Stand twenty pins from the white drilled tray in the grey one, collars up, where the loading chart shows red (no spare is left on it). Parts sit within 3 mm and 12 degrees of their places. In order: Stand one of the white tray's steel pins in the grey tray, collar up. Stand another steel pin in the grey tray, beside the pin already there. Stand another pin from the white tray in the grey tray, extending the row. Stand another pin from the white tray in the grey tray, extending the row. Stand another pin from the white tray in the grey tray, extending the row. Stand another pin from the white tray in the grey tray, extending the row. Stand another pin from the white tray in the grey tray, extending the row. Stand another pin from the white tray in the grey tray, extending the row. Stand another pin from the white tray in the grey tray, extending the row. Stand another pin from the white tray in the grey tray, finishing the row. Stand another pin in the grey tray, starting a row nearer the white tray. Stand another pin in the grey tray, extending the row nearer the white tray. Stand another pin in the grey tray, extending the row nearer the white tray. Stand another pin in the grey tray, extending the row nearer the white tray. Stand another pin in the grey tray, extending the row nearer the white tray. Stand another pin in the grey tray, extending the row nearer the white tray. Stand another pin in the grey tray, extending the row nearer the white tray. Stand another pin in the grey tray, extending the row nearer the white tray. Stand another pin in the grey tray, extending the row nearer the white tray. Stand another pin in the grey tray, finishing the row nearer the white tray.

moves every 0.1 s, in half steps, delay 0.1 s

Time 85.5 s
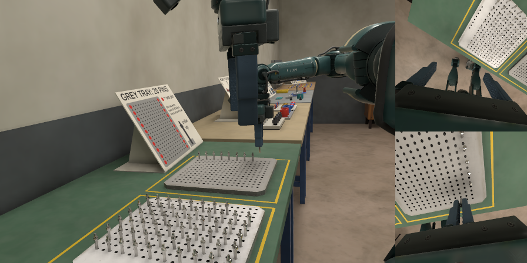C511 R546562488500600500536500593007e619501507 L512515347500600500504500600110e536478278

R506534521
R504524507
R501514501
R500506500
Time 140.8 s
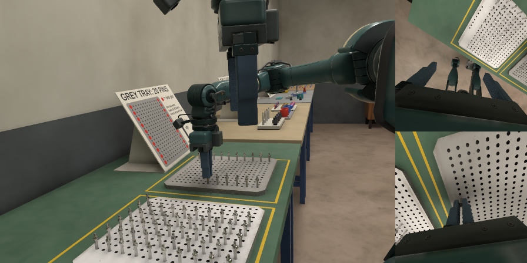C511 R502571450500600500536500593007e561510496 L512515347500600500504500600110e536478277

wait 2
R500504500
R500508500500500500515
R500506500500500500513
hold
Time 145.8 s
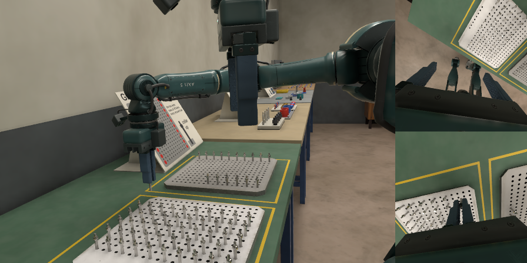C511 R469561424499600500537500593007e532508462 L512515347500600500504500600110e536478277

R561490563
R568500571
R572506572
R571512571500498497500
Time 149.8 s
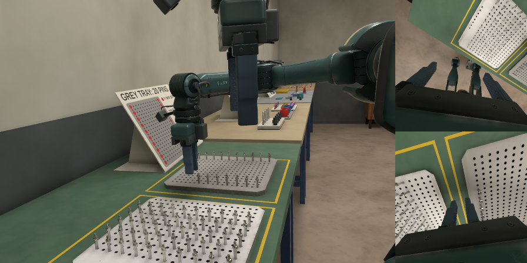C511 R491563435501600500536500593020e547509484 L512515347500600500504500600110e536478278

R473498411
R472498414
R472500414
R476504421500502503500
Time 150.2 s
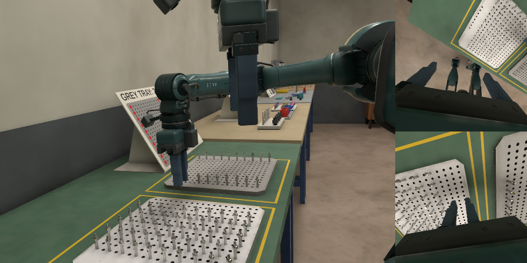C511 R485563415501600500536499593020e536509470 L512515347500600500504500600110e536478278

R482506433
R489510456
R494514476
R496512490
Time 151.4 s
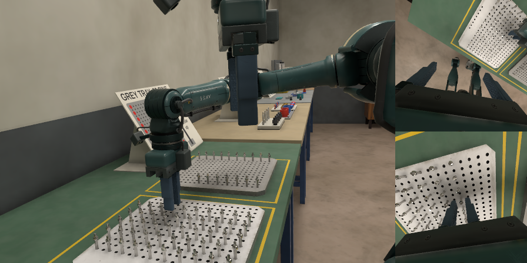C511 R482571404500600500537500593015e532513460 L512515347500600500504500600110e536478278

R500508500
hold
hold
R500500500500500500485
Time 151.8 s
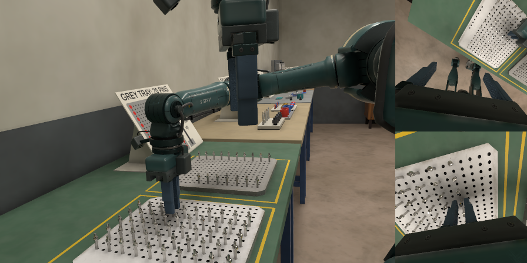C511 R482572404499600500537500593015e532514460 L512515347500600500504500600110e536478277

hold
hold
hold
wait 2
R500488500
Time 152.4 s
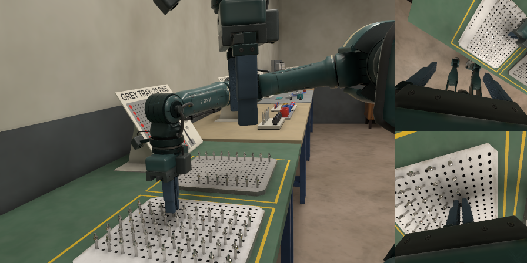C511 R482572404499600500537500593007e532514460 L512515347500600500504500600110e536478278

R501474501
R500460503
R500450508
R502454526
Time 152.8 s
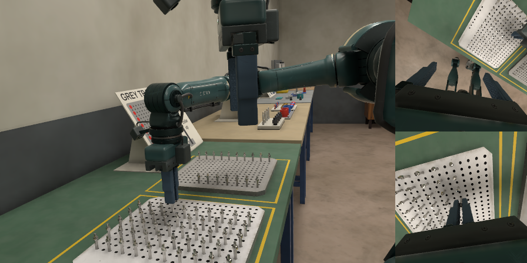C511 R482565405499600500537500593007e532511461 L512515347500600500504500600110e536478278

R505466544
R511478566
R515490581
R517496590e541492565
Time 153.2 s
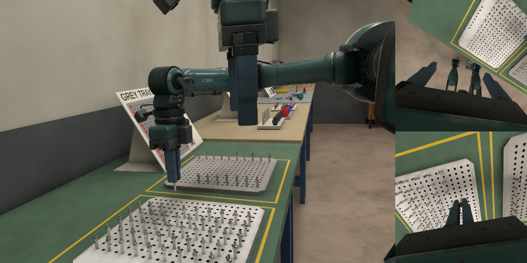C511 R484558419499600500537500593007e537507472 L512515347500600500504500600110e536478277

R519500594500498497500e544492563
R517502593
R516504591
R515510590
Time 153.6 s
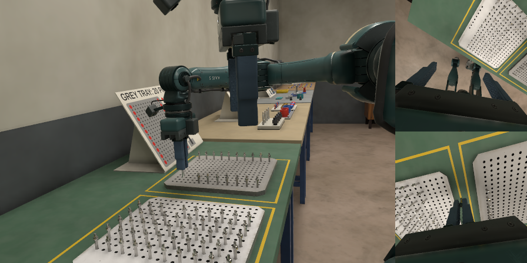C511 R488559440500600500536500593007e547506485 L512515347500600500504500600110e536478277

R514518583
R510530564
R505538541
R502534520
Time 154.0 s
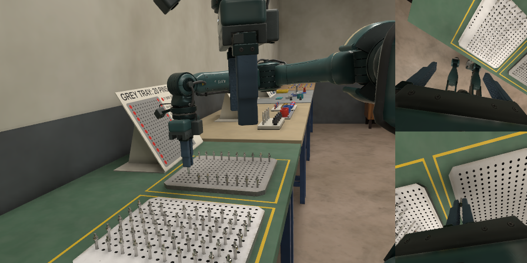C511 R490565454500600500536500593007e554508492 L512515347500600500504500600110e536478278

R501524507501500501500
R500514500
R500506497
hold
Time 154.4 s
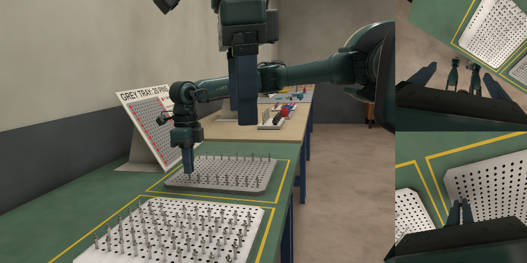C511 R490569455500600501536500593007e555510492 L512515347500600500504500600110e536478278

hold
R500500500
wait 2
R500504500
R501506501
R500508500
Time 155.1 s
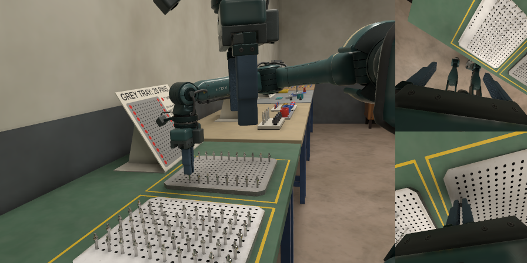C511 R490569455500600500536500593007e555510492 L512515347500600500504500600110e536478278

R500508500
R500506500
R500504500
hold
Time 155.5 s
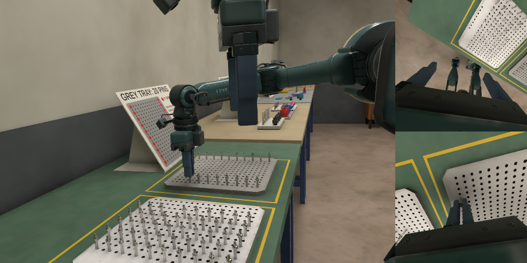C511 R490571455500600500536500593007e555511492 L512515347500600500504500600110e536478278

hold
hold
R499504499
R499508499500500500515
R500508500500500500513
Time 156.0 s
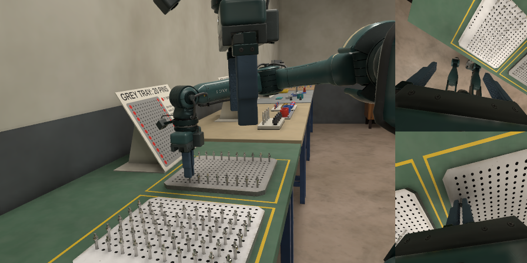C511 R490572454500600500536500593007e555511492 L512515347500600500504500600110e536478278

hold
hold
hold
hold
R500486500
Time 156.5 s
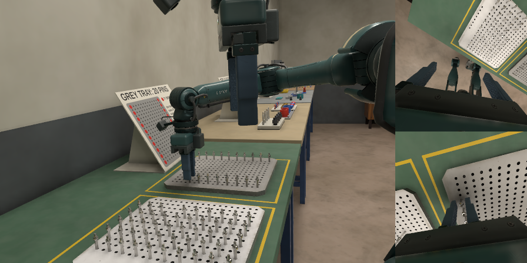C511 R490572454500600500536500593020e555511492 L512515347500600500504500600110e536478278

R500470500
R499464496
R495466486
R487474463
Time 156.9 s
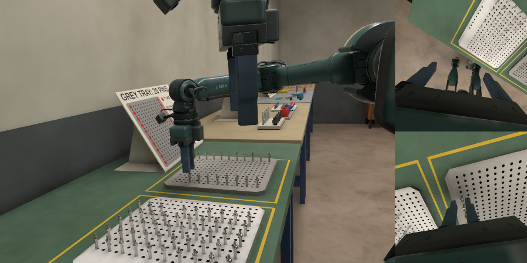C511 R489565453500600500536500593020e554509491 L512515347500600500504500600110e536478278

R480482440
R476492424
R475496417
R475500411
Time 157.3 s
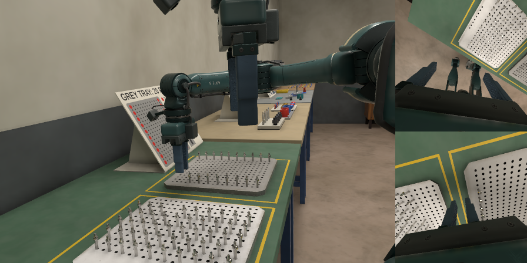C511 R485563437500600500536500593020e545509482 L512515347500600500504500600110e536478278

R475502411e454494441
R474502410
R471500412
R475504423
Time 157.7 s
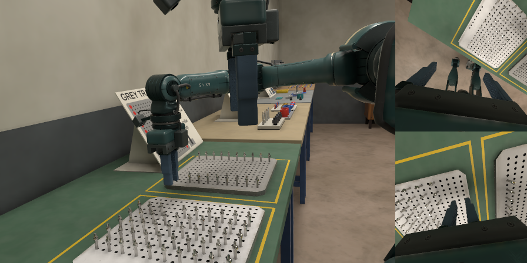C511 R479563417500600501536499593020e534508467 L512515347500600500504500600110e536478278

R477508437499502501500
R483512458
R491512478500500500500
R498510491
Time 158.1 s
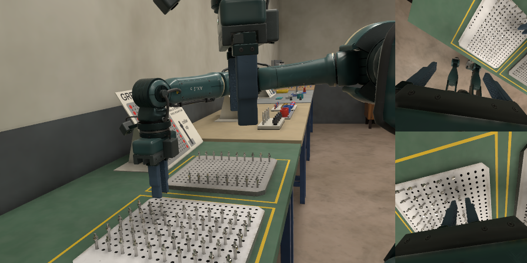C511 R475565407500600500537500593020e530509458 L512515347500600500504500600110e536478278

R500508497
hold
hold
hold
R500516500
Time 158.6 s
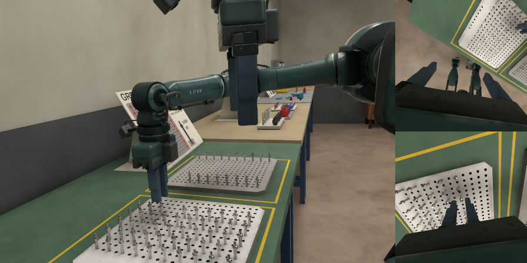C511 R475566407500600500537500593020e530510458 L512515347500600500504500600110e536478278

R500532503500500500495
R499530501
R500518500
R500508497
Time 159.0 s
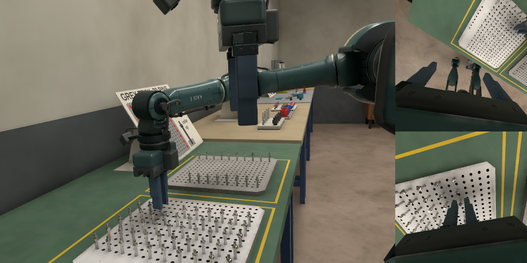C511 R475571407500600500537500593015e531512457 L512515347500600500504500600110e536478278

hold
R500500500
R500500500500500500485
hold
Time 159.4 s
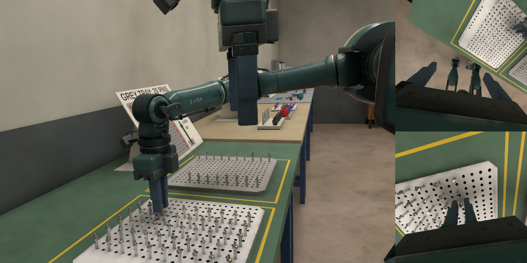C511 R475572407500600500537500593011e531512457 L512515347500600500504500600110e536478278

hold
hold
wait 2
R500488500
R500472500
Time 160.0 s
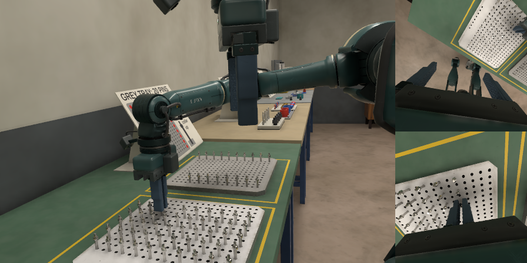C511 R475572407500600500537500593007e530512457 L512515347500600500504500600110e536478278

R500458503
R501452510
R502454526
R507464543
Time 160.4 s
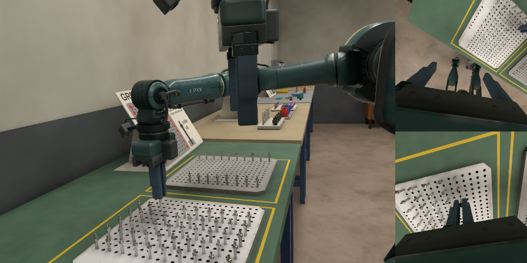C511 R475562409500600500537500593007e531507460 L512515347500600500504500600110e536478278

R511478566
R515492581
R516500588
R517502590
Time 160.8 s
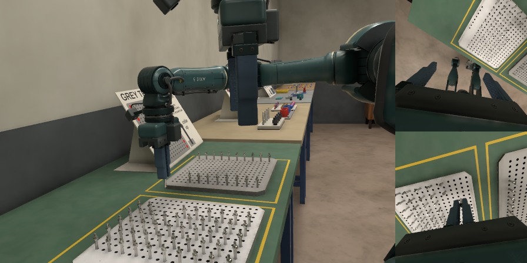C511 R478558424500600500537500593007e537506473 L512515347500600500504500600110e536478278

R517502593
R517506593500498500500
R516510588
R514516583
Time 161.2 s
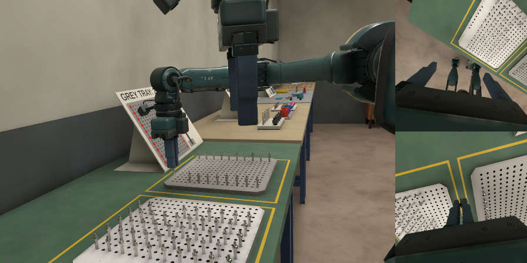C511 R481559445499600500536500593007e547507485 L512515347500600500504500600110e536478278

R509528563
R505538538
R505534520
R502524509
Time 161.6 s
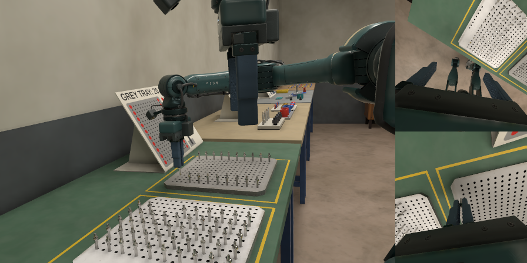C511 R483566457500600500536500593007e551509489 L512515347500600500504500600110e536478278

R500514503
R500506500
R500502500
hold
